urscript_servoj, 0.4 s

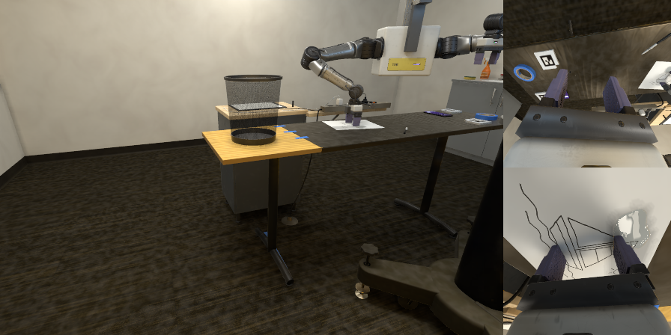R joints 78 68 -122 129 57 -61 -34, 313 -318 753, 0 1 -100, 96 26 0, 80. L joints 110 60 -94 130 106 -94 78, 383 251 1077, 0 0 -100, 14 -99 0, 60. Torso joints 291. Base. Camera 1952 -685 1111, -92 -13 -37, -13 99 -1
servoj([1.3632, 1.1855, -2.1307, 2.2440, 0.9863, -1.0604, -0.6019]) # right
rq_move(39) # right
servoj([1.9162, 1.0517, -1.6392, 2.2626, 1.8479, -1.6372, 1.3587]) # left
rq_move(92) # left
set_torso([0.291])
set_base([0.000, 0.000, 0.0000])

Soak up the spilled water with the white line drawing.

servoj([1.3883, 1.2664, -2.1357, 2.1518, 1.0597, -1.0091, -0.8220]) # right
servoj([1.9171, 1.0511, -1.6387, 2.2627, 1.8495, -1.6382, 1.3596]) # left
set_base([0.000, 0.000, -0.0001])
